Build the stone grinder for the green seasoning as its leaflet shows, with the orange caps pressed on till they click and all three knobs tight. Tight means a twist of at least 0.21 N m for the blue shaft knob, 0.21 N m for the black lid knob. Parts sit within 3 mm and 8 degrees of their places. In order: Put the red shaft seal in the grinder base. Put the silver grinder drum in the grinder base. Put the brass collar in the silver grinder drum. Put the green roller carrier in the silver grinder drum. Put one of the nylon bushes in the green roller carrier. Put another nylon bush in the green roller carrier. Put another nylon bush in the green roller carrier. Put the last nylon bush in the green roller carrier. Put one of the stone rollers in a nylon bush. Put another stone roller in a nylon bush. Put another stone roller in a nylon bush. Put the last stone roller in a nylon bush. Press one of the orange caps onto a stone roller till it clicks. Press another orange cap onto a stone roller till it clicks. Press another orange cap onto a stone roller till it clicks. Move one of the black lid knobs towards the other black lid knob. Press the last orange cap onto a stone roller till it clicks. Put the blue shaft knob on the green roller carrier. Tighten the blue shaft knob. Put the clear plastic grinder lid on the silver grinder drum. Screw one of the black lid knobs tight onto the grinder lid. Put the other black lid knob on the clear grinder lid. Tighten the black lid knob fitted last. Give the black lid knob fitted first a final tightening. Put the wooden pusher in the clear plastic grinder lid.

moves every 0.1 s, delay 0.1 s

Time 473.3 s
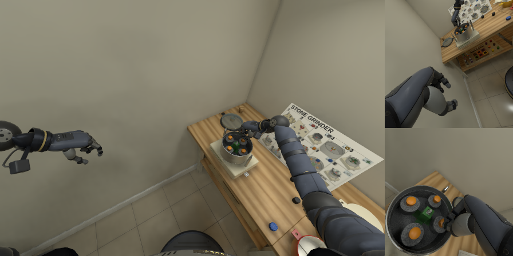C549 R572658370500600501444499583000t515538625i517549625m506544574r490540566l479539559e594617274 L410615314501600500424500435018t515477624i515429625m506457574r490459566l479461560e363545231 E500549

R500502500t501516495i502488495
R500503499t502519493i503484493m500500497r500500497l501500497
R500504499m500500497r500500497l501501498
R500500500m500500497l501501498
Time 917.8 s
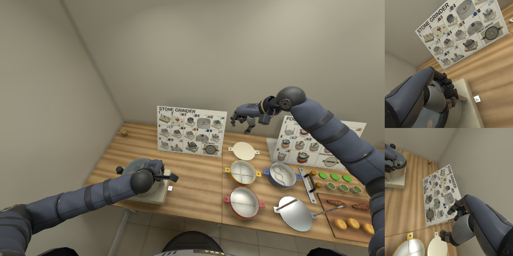C549 R551615350500600500428500570027t514518624i515575626m506544574r490540566l478539560e620588278 L463665319501600499505499400020t515470624i524437625m506433625r490460564l479461559e390608262 E500549

Lt502478492r500500497
Lt502477492i497513496m499511496l500500498
Lr500500497l500500498
L500499500t502476491i497514495l500500498
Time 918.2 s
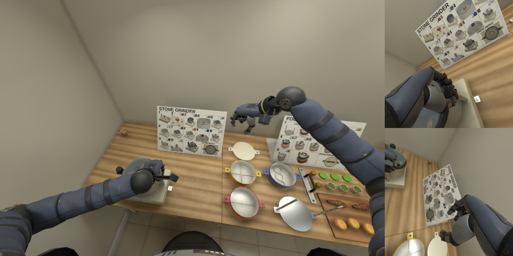C549 R551615350500600500428500570027t514518624i515575626m506544574r490540566l478539560e620588278 L463665319501600499505499400018t516470624i524438625m506434625r491460561l479460555e390608262 E500549

Lt502473489i498516494m500513495r499499497l500499498
Lt503471488i498517494m500514494l500499498
Ll500499498
Lr500499499
L500499500500501500500
L500499500500504500500
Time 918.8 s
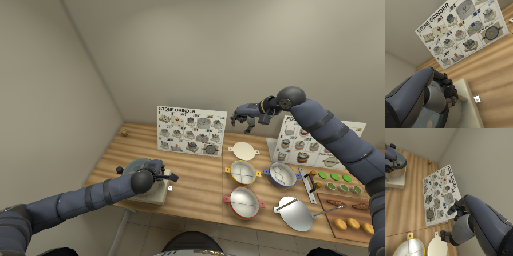C549 R551615350500600500428500570027t514518624i515575626m506544574r490540566l478539560e620588278 L463665319501600499505499400017t516469624i525439625m506434625r490459557l478459552e390608262 E500549

L500499499500506500500t502471488r500499499
L500499499500507500500t502470487m500515494
L500499500500507500500r500499499
L500499500500507500500
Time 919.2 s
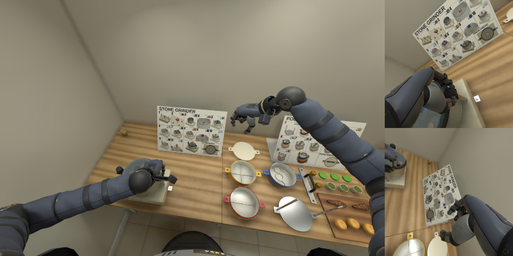C549 R551615350500600500428500570027t514518624i515575626m506544574r490540566l478539560e620588278 L463665319501600499498499400017t517469624i525439625m506435625r490458556l478459551e388607262 E500549

L500499499500507500500
L500499499500507500500
L500499499500508500500
L500499500500508500500
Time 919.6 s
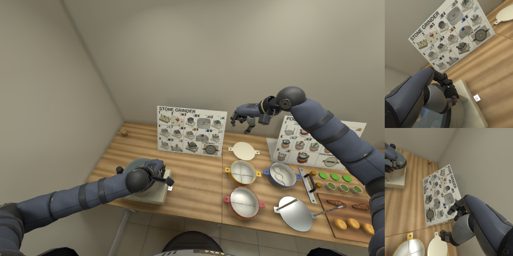C549 R551615350500600500428500570027t514518624i515575626m506544574r490540566l478539560e620588278 L463665319500600499488499401017t518469624i525439626m506435625r490457556l478459551e386604262 E500549

L500499500500507500500t498470487i496517493m500514494
L500499499500507500500
L501499500500507500500
L501499500500507500500
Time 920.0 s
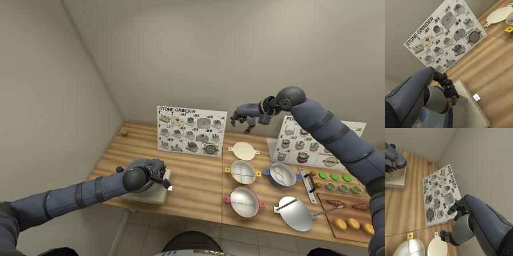C549 R551615350500600500428500570027t514518624i515575626m506544574r490540566l478539560e620588278 L463665319500600499476499403017t518469624i525439625m506435625r490457556l478459551e384602262 E500549

L500499500500507500500
L500499500500507499500
L501499500500507499500
L501499500500507500500
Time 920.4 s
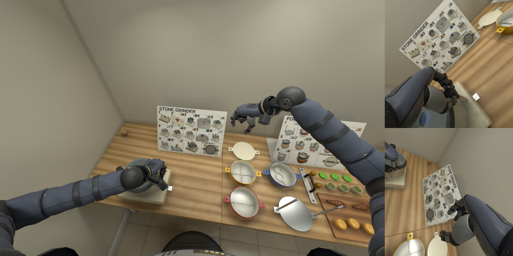C549 R551615350500600500428500570027t514518624i515575626m506544574r490540566l478539560e620588278 L463665319500600499468499405017t518469624i525439625m506435625r490457556l478459551e383600263 E500549

L501499500500508500500t497470487i496516494
L501499500500508500500
L500499500500507500500
L500499500500507500500
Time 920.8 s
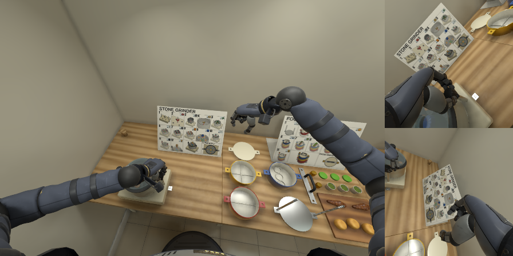C549 R551615350500600500428500570027t514518624i515575626m506544574r490540566l478539560e620588278 L463665319500600499458499409017t517469624i524439625m506435625r490457556l478459551e382598263 E500549

L500499501500507500500
L500499501500507500500
L500499501500507500500
L500499501500507500500
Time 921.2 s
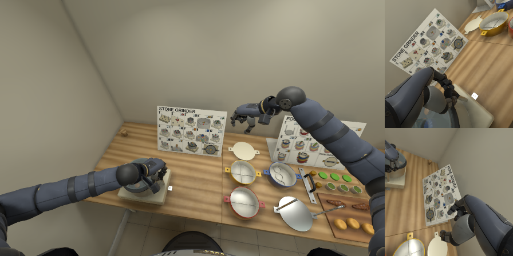C549 R551615350500600500428500570027t514518624i515575626m506544574r490540566l478539560e620588278 L463665319500600499449499414017t517470624i523439625m506435625r490457556l478459551e380596264 E500549

L500499501500507500500t496470487m499513494
L500499501500508500500
L500499501500508500500
L500499501500507500500
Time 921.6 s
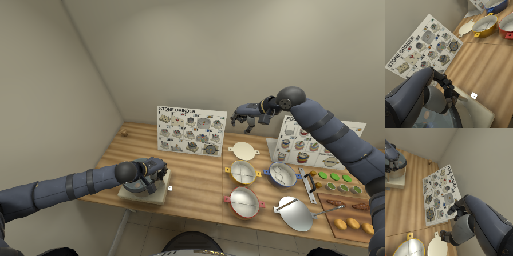C549 R551615350500600500428500570027t514518624i515575626m506544574r490540566l478539560e620588278 L463665319500600499440499420017t517470624i523439625m505435624r490457556l478459551e379593265 E500549

L500499501500507500500
L500499501500507500500
L500499501500506500500e499493506
Lt495470487i498516494e499495505
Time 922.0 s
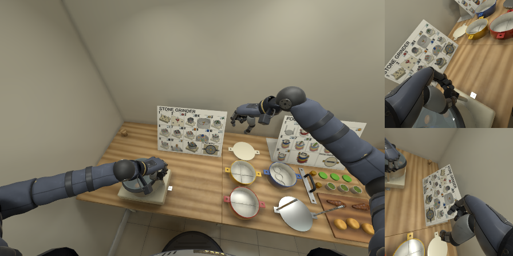C549 R551615350500600500428500570027t514518624i515575626m506544574r490540566l478539560e620588278 L463665319500600499432499426017t517469624i523439625m505435624r490457556l478459551e379591267 E500549

hold
hold
hold
Lt497483494i499508497m501508497
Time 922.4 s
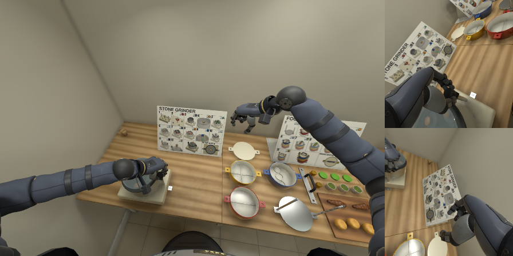C549 R551614350500600500428500570027t514518624i515575626m506544574r490540566l478539560e620588278 L463665319500600499431499428017t516469624i524440625m505435624r490457556l478459551e379590268 E500549

Lt500498500i500501500m500501500
Lt500501500i500499500m500499500
Lt499502500i499497500m499497500
Lt499502499i499496500m500496500
Lt499506499i500490500m500493500r500501502l500501502
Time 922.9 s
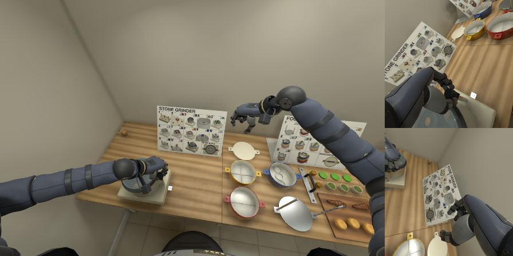C549 R551614350500600500428500570027t514518624i515575626m506544574r490540566l478539560e620588278 L463664319500600499431499428022t517473624i524438626m505434625r490457556l478459551e378590268 E500549

Lt498508500i500490500m501493501r500501504
Lt498506500m501497500r500501503l500502505
Lt499502501r500501506l500501504
hold
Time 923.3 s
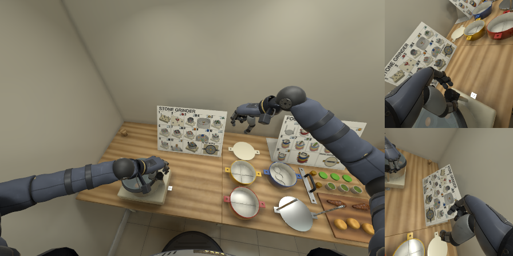C549 R551614350500600500428500570027t514518624i515575626m506544574r490540566l478539560e620588278 L463664319500600499430499428038t515480624i524427626m506427625r490458559l478460554e379590268 E500549

Lt500499500r500501505l501500502
Lr500500502
L500500500500497500500r500500502l500500502
L500500500500490500500m500499500l500500502
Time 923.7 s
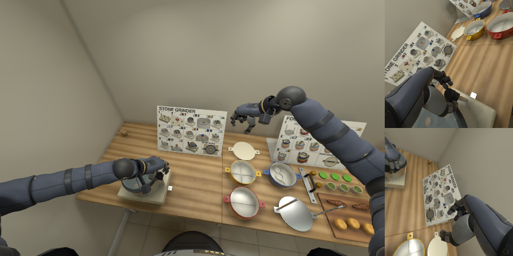C549 R551614350500600500428500570027t514518624i515575626m506544574r490540566l478539560e620588278 L463664319500600499430499428038t515480624i524427626m506427625r490460565l479461558e378590268 E500549

L501500499500484500500
L500500499500482500500
L500500500501482500500
L500500500501482501500
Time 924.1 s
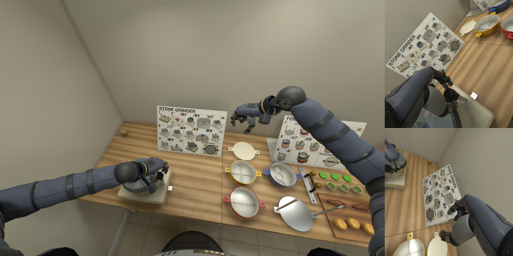C549 R551614350500600500428500570027t514518624i515575626m506544574r490540566l478539560e620588278 L463665319501600499449499414038t515480624i524427626m506426625r490460566l479461560e380596264 E500549

L501500500500482500500
L501500500500482500500
L500500500500482501500
L500500500500482500500e511512500
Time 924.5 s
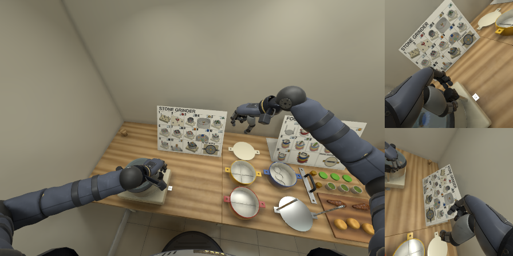C549 R551614350500600500428500570027t514518624i515575626m506544574r490540566l478539560e620588278 L463665319501600499472500404038t515480624i524427626m506426625r490460566l479461560e383601262 E500549

L500500500500482500500e511512501
L500500499500482501500
L501500500500486501500
L500500500500493500500
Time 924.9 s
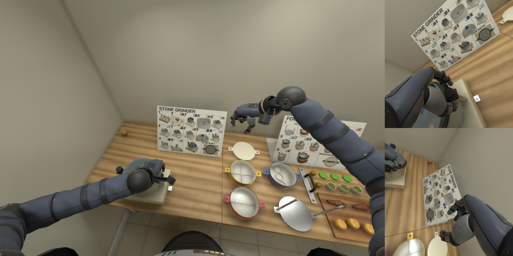C549 R551614350500600500428500570027t514518624i515575626m506544574r490540566l478539560e620588278 L463665319501600499499499400038t515480624i524427626m506426625r490460566l479461560e388607262 E500549

hold
hold
hold
Lt500495500i500505500m500504500
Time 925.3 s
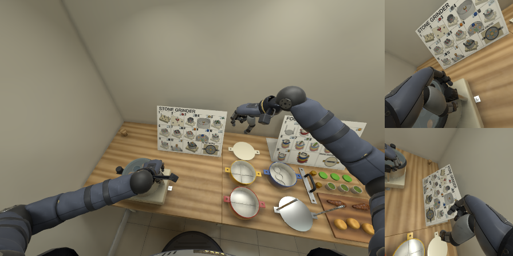C549 R551614350500600500428500570027t514518624i515575626m506544574r490540566l478539560e620588278 L463665319501600499505499400038t515480624i524427626m506426625r490460566l479461560e389608262 E500549

hold
Li500506500m500504500
Lt500496500i500506500m500504500
Li500506500m500504500
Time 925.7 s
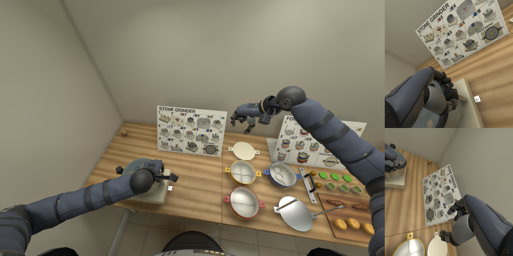C549 R551614350500600500428500570027t514518624i515575626m506544574r490540566l478539560e620588278 L463665319501600499505499400029t515475624i524432626m506430625r490460566l479461560e389608262 E500549

Lt500496500i500506500m500504500
Lt500496500i500501499m500499500
Lt500496500i500500499
Lt500490497i499508498m500505498r500500499l500500499
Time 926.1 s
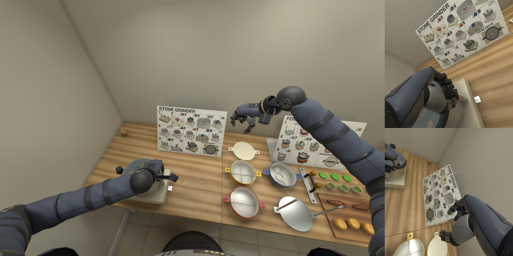C549 R551614350500600500428500570027t514518624i515575626m506544574r490540566l478539560e620588278 L463665319501600499505499400023t515472624i524436626m506433625r490460566l479461560e389608262 E500549

Lt502479493i498515496m500512496r500500497l500500497
Lt503470487i497521493m499518493l501500497
L500500500r500500497
Lt504469487r500500497l501499498
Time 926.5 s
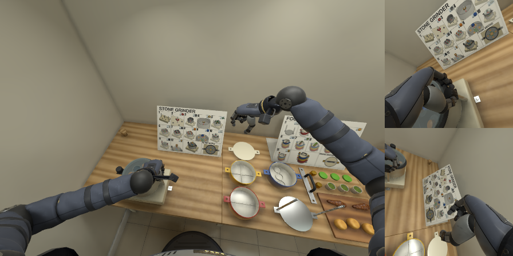C549 R551614350500600500428500570027t514518624i515575626m506544574r490540566l478539560e619588278 L463665319501600499505499400018t515469624i525439625m506434625r490460563l479461557e389608262 E500549

Li496516494l500500498
Lr500500497l500500498
Lr500500497l500500498
hold
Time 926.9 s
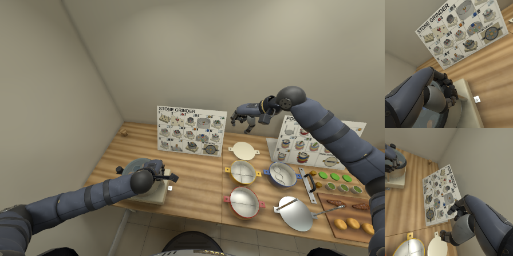C549 R551614350500600500428500570027t514518624i515575626m506544574r490540566l478539560e619588278 L463665319501600499505499400017t515469624i525440625m505434625r490460561l479460555e389608262 E500549

Lr500499497l500499498
hold
L499500500500501500500
L499500500500504500500r499499499l500499499
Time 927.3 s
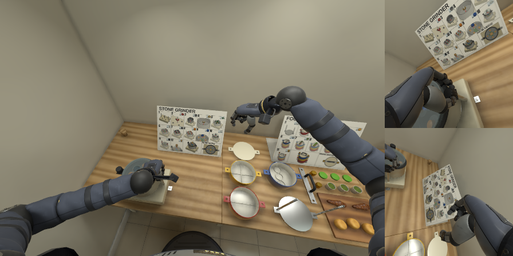C549 R551614350500600500428500570027t514518624i515575626m506544574r490540566l478539560e619588278 L463665319501600499504499400017t515469624i525440625m505434625r491459557l479459552e389608262 E500549

L499500500500506500500
L499500500500506500500
L500500500500507500500
L500500500500507500500
